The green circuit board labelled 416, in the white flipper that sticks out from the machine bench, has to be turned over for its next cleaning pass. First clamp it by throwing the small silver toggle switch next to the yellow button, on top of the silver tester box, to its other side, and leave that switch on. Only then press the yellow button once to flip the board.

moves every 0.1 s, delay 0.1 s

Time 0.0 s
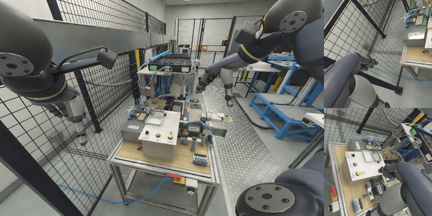C531 R540539338500600500446500584096t515488623i521606624m504606625r487607622l472604602e616537296 L447549310500600500554500416096t515512623i521394624m504394625r487393622l472396602e393523251

hold
Rt507504501i500503499m500501500
Rt537527501i501509496m500509499r500504499
Rt558557487i503525486m500522495r499513495l497504497
Rt549581467i505530479m500538483r497528485l494509493
Rt509586453i504527478m500535479r496531480l490516486
Rt485560464r496521484l491516485
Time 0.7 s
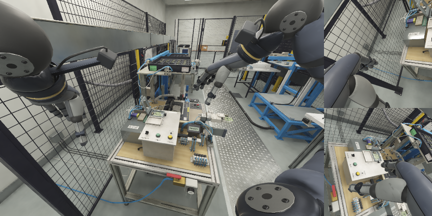C531 R540539338500600500446500584073t575541611i524627613m504631619r486622616l469607601e616537296 L447549310500600500554500416096t515512623i521394624m504394625r487393622l472396602e393523251

Rt481531481i501505495l495508492
Rt491509494i499500500m501500500l498502497
Rt495493506i493477517m500478515r500489509l499499501
Rt491478512i490443525m500424517r502450521l502477512
Rt482464511i494422518m501400482r506410500l510438506
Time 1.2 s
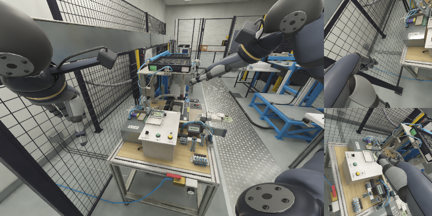C531 R540539338500600500446500584025t559600578i523632609m504646609r482640602l462617592e616537296 L447549310500600500554500416096t515512623i521394624m504394625r487393622l472396602e393523251

Rt471457499i498440505m502423454r507415460l515426477
Rt474465494m502469456r505452447l511450456
Rt482478496i500492498l508483467
Rt493492497
Rt496497498i500499500r500500497l501500495
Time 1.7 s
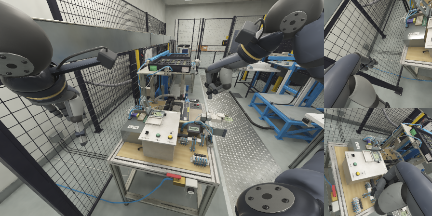C531 R540539338500600500446500584000t524547583i517553626m506544575r490540568l478538564e616537297 L447549310500600500554500416096t515512623i521394624m504394625r487393622l472396602e393523251

R498504502500501500500t497498498i501496499m500500499
R495509506500503500500i501495499
R493514509500505500500t499499499
R492517511500506500500
R492519513500506500500
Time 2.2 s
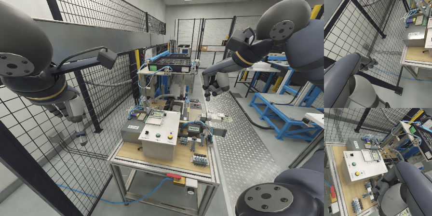C531 R539543340500600500449500586000t521544581i518548625m506544574r490540566l478538560e616537297 L447549310500600500554500416096t515512623i521394624m504394625r487393622l472396602e393523251

R492521514500507500500
R491522515500508500500
R490524516500508500500
R490525517501509500500
R490527518501509500500
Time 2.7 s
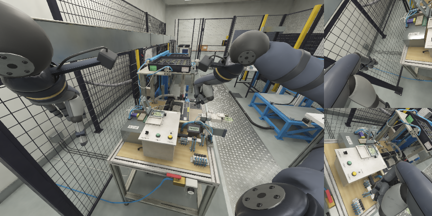C531 R534555348500600499462501592000t521544580i518547624m506544574r490540566l478538560e614535299 L447549310500600500554500416096t515512623i521394624m504394625r487393622l472396602e393523251

R490528519500509500500
R489528518500509501500
R487528518501510501500
R487528519501510500500
R488528520501510500500
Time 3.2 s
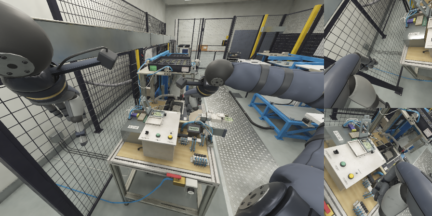C531 R528570358500600500479501598000t521544580i518547624m506544574r490540566l478538560e608527304 L447549310500600500554500416096t515512623i521394624m504394625r487393622l472396602e393523251

R489528520501510501500
R490527520500509501500
R490526520500509500500
R489525519501509500500
R489525518501509500500
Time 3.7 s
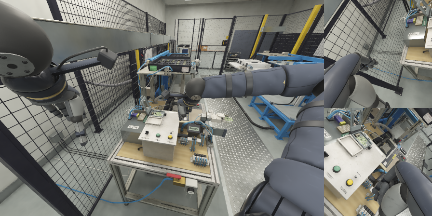C531 R522586369501600499496501600000t521544580i518547624m506544574r490540566l478538560e595518313 L447549310500600500554500416096t515512623i521394624m504394625r487393622l472396602e392523251

R490523517501509501500
R491522516500508501500
R492521514500507500500
R493520513501506500500
R494517512501506500500
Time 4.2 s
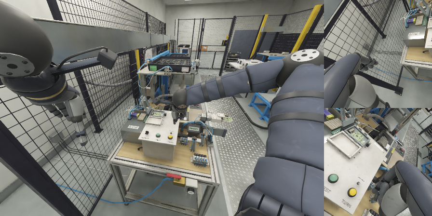C531 R517599378500600499512501599000t521544580i518547624m506544574r490540566l478538560e581516323 L447549310500600500554500416096t515512623i521394624m504394625r487393622l472396602e393523251

R494514511500505500500
R496510507500503500500
hold
hold
R500499499
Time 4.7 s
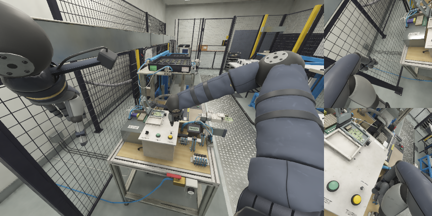C531 R514605383501600500519500598000t521544580i518547624m506544574r490540566l478538560e574517328 L447549310500600500554500416096t515512623i521394624m504394625r487393622l472396602e393523251

hold
hold
R499504501
R499508501
R499511502
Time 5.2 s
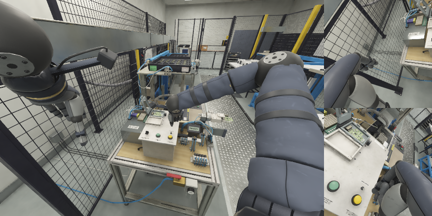C531 R514606383501600500519500598000t521544580i518547624m506544574r490540566l478538560e573518328 L447549310500600500554500416096t515512623i521394624m504394625r487393622l472396602e393523251

R499513502
R499515502
R499515501
R499514501
R499513501
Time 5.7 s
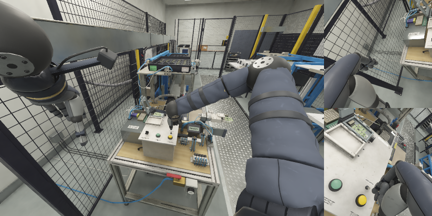C531 R514614384501600500519500598000t521544580i518547624m506544574r490540566l478538560e570521331 L447549310500600500554500416096t515512623i521394624m504394625r487393622l472396602e393523251

R499512501
R499509502
R500505501
hold
hold
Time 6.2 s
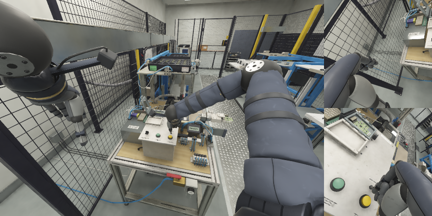C531 R513619385501600500519500598000t521544580i518547624m506544574r490540566l478538560e568523333 L447549310500600500554500416096t515512623i521394624m504394625r487393622l472396602e393523251

hold
R500502499
R500505499
R500506499
R500505499
R501504499
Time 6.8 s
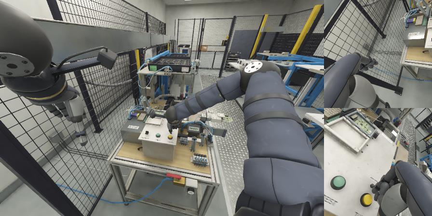C531 R513621384501600500519500598000t521544580i518547624m506544574r490540566l478538560e568524334 L447549310500600500554500416096t515512623i521394624m504394625r487393622l472396602e393523251

R501504500
R501503501
R500502502
R500501503
R500500503
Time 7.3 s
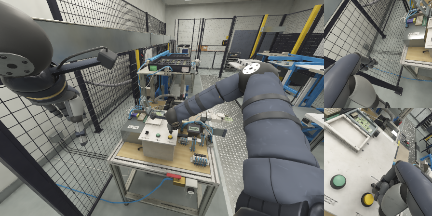C531 R514623385501600500519500598000t521544580i518547624m506544574r490540566l478538560e567525335 L447549310500600500554500416096t515512623i521394624m504394625r487393622l472396602e393523251

R500499504
R500499504i499502501
R501500504i499503501
R501500503
R501500502
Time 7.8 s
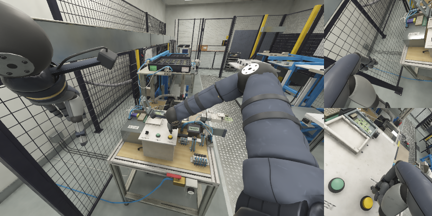C531 R514622387501600500519500598000t521544580i517547624m506544574r490540566l478538560e567525335 L447549310500600500554500416096t515512623i521394624m504394625r487393622l472396602e393523251

R500499502
Ri500499500
hold
hold
R500498498
R500495495
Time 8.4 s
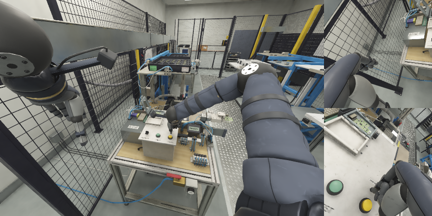C531 R514622387501600500519500598000t521544580i517548625m506544574r490540566l478538560e567525335 L447549310500600500554500416096t515512623i521394624m504394625r487393622l472396602e393523251

R501490495
R502484495
R505479496
R508477496
R514476497501500499500
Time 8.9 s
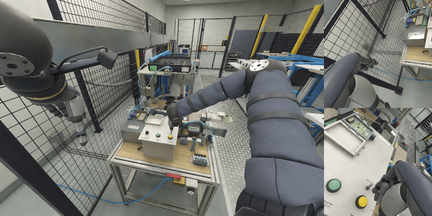C531 R515615385500600500519500598000t521544580i517548625m506544574r490540566l478538560e571522332 L447549310500600500554500416096t515512623i521394624m504394625r487393622l472396602e393523251

R521477498501499497500
R527480499501498496500
R531483501502498495500
R535486503503498494500
R539488503502498494500
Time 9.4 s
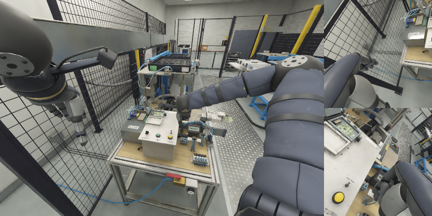C531 R527604385505600503517496599000t521544580i517548625m506544574r490540566l478538560e584520324 L447549310500600500554500416096t515512623i521394624m504394625r487393622l472396602e393523251

R541492503502497494500e530508480
R543495504503497494500e529509479
R545497505503497494500e527510479
R546499507502498494500e523507479
R546500507503498493500e516500480
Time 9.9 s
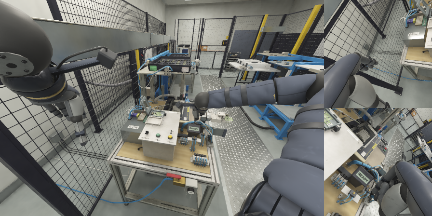C531 R550600387516598508511490599000t521544580i517548625m506544574r490540566l478538560e600524312 L447549310500600500554500416096t515512623i521394624m504394625r487393622l472396602e393523251

R545501508503497493500e511494481
R545501508503497493500e507491483
R546503508503498494500e504491486
R546504510503498494500
R545505510503497494500
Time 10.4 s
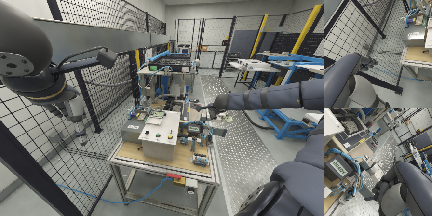C531 R579601392527595515504483599000t521544580i517548625m506544574r490540566l478538560e607521302 L447549310500600500554500416096t515512623i521394624m504394625r487393622l472396602e393523251

R544505509503497494500
R543505509503497494500
R542506509502498494500
R541507509502498494500
R539506508503498494500
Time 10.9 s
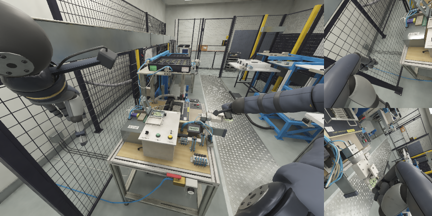C531 R601603397536591520497479598000t521544580i517548625m506544574r490540566l478538560e609522299 L447549310500600500554500416096t515512623i521394624m504394625r487393622l472396602e393523251

R537505508503498495500
R534504508502498496500
R531505507502498496500
R528505507502498496500
R526504507502498496500
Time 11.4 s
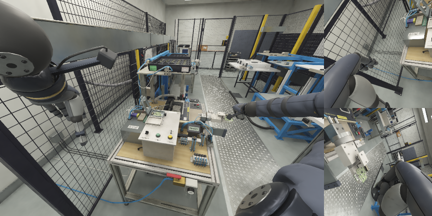C531 R621606402543587526491476597000t521544580i517548625m506544574r490540566l478538560e611527299 L447549310500600500554500416096t515512623i521394624m504394625r487393622l472396602e393523251

R523503506502499497500
R518502504501499497500
R510501502
hold
hold
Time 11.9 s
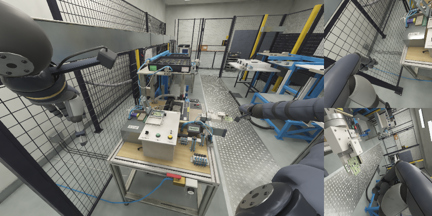C531 R632608405546584529487475596000t521544580i517548625m506544574r490540566l478538560e612531300 L447549310500600500554500416096t515512623i521394624m504394625r487393622l472396602e392523251

R499500500
R498500500
R492498498500501501500
R485496496500501502500
R479495495499501503500e495488500
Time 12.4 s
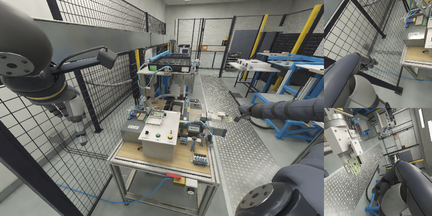C531 R630608404546584528488475596000t521544580i517548625m506544574r490540566l478538560e612531299 L447549310500600500554500416096t515512623i521394624m504394625r487393622l472396602e392523251

R475495494498502504500
R473495493498502504500
R470494493498502504500
R467493492498502504500
R464493490498502505500
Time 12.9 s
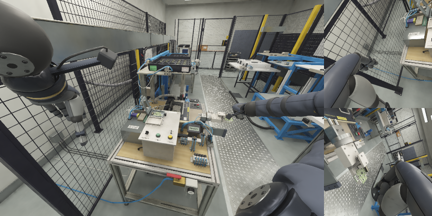C531 R616605401541588525492476597000t521544580i517548625m506544574r490540566l478538560e610525299 L447549310500600500554500416096t515512623i521394624m504394625r487393622l472396602e393523251

R461493490498502505500
R460493490497503505500
R459494490497503506500e493491503
R458494490497502506500
R456494490497502506500
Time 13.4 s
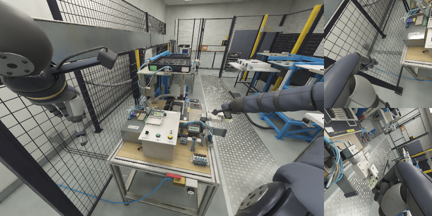C531 R595602396534592519499480598000t521544580i517548625m506544574r490540566l478538560e607520299 L447549310500600500554500416096t515512623i521394624m504394625r487393622l472396602e393523251

R455495490497503506500
R454495491497503507500
R453494492497503507500e495504513
R453496491497503506500e493505515
R454498490497503506500e492507517
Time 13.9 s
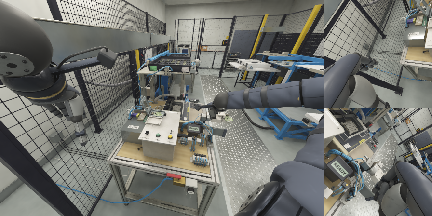C531 R570599390523596513506486599000t521544580i517548625m506544574r490540566l478538560e605521304 L447549310500600500554500416096t515512623i521394624m504394625r487393622l472396602e393523251

R454501490497502507500e489506519
R455502491498502507500e484501520
R455503491497503506500
R456502492497503506500
R458504493498502506500
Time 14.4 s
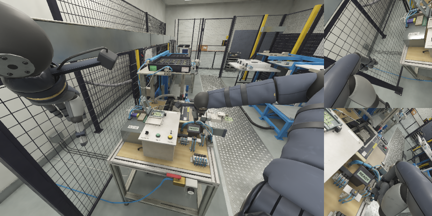C531 R544599385513599506513492599000t521544580i517548625m506544574r490540566l478538560e597522315 L447549310500600500554500416096t515512623i521394624m504394625r487393622l472396602e392523251

R461508494498502506500
R463511494497502506500
R465513494498502506500
R469516495499502504500
R474518496499501503500
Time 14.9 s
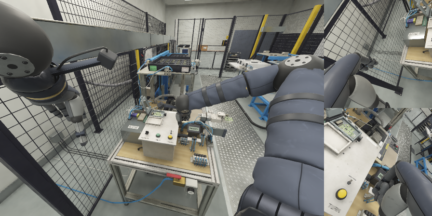C531 R522604381503600502518498598000t521544580i517548625m506544574r490540566l478538560e582519325 L447549310500600500554500416096t515512623i521394624m504394625r487393622l472396602e393523251

R480519498
R486520499
R491520500
R495518501
R498510501
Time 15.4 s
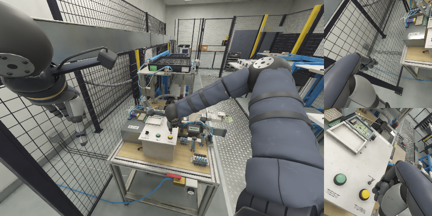C531 R512615380501600501519499598000t521544580i517548625m506544574r490540566l478538560e570521332 L447549310500600500554500416096t515512623i521394624m504394625r487393622l472396602e393523251

R500503500
hold
hold
hold
R500503499
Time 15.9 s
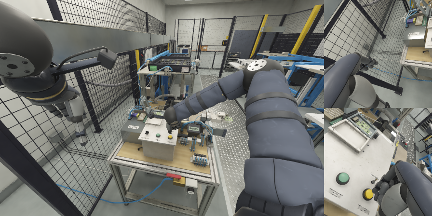C531 R512618380500600501519499598000t521544580i517548625m506544574r490540566l478538560e569523333 L447549310500600500554500416096t515512623i521394624m504394625r487393622l472396602e393523251

R500506499
R500508498
R500508498
R501506499
R501505500
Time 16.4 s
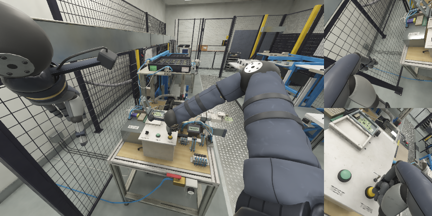C531 R512621379500600501519499598000t521544580i517548625m506544574r490540566l478538560e568524334 L447549310500600500554500416096t515512623i521394624m504394625r487393622l472396602e393523251

R500505500
R500505500
hold
hold
R500501500
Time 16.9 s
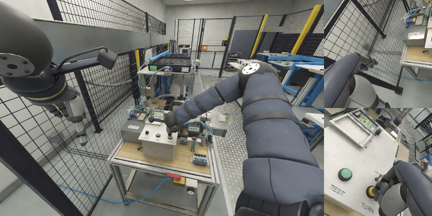C531 R512623380500600501519499598000t521544580i517548624m506544574r490540566l478538560e567525335 L447549310500600500554500416096t515512623i521394624m504394625r487393622l472396602e393523251

hold
hold
R500498500
R500493500
R499489500
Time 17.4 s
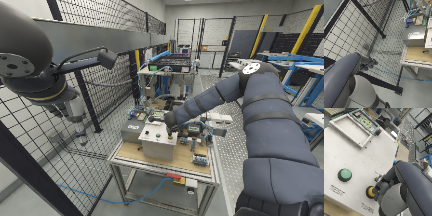C531 R512622380500600501519499598000t521544580i517547624m506544574r490540566l478538560e568525334 L447549310500600500554500416096t515512623i521394624m504394625r487393622l472396602e393523251

R499487499
R500487499
R501489499
R501493500
R500498500
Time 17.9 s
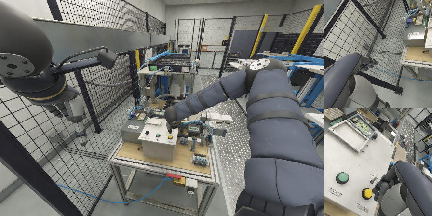C531 R512616380500600501519499598000t521544580i517548624m506544574r490540566l478538560e570522332 L447549310500600500554500416096t515512623i521394624m504394625r487393622l472396602e393523251

hold
hold
R500492500
R501484499
R502478498
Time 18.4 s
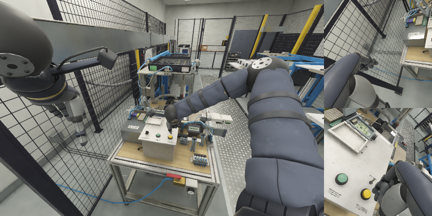C531 R512614379500600501519499598000t521544580i517548624m506544574r490540566l478538560e570521332 L447549310500600500554500416096t515512623i521394624m504394625r487393622l472396602e393523251

R503475496
R505471495
R507469494
R510468490e517489483
R511468487e518489481
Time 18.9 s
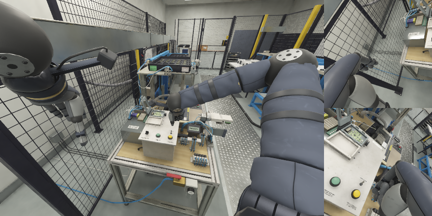C531 R515599377500600501519499598000t521544580i517548624m506544574r490540566l478538560e577516325 L447549310500600500554500416096t515512623i521394624m504394625r487393622l472396602e393523251

R511469486
R511470486
R511471485
R512473484
R512477484
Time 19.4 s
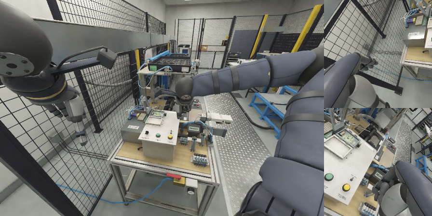C531 R521582369500600501519499598000t521544580i517548624m506544574r490540566l478538560e588512315 L447549310500600500554500416096t515512623i521394624m504394625r487393622l472396602e393523251

R511480485
R508484487
R506487490
R504493494
hold
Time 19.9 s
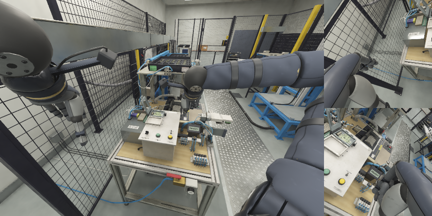C531 R526573362500600501519499598000t521544580i517548624m506544574r490540566l478538560e596513308 L447549310500600500554500416096t515512623i521394624m504394625r487393622l472396602e393523251

hold
hold
Rt500500502i500503501m500500501
Rt499499515i499517504m500501511r500499505l500500501
Rt497483537i500538504m499511532r499502526l501497514
